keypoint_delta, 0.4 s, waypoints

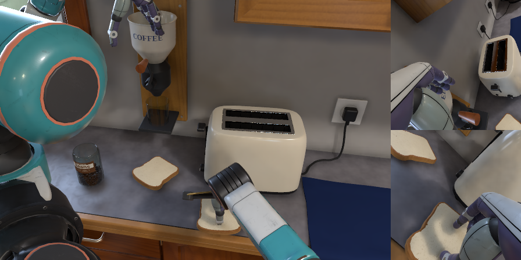R 67 664 594, 0 100 0, 8 0 100, 22, tips 15 19 122, 15 76 123, 7 36 87, -9 32 79, -18 32 70. L -126 266 749, 0 100 0, -82 0 -57, 93, tips 15 10 122, 21 -103 119, 4 -105 123, -13 -106 119, -28 -102 98. Camera 690, 1 57 82, 100 -1 0

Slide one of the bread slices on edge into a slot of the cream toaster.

R500501442499500504506499503t500500500i499500499m500500500r500500499l501500500 L500500500500501500501501499
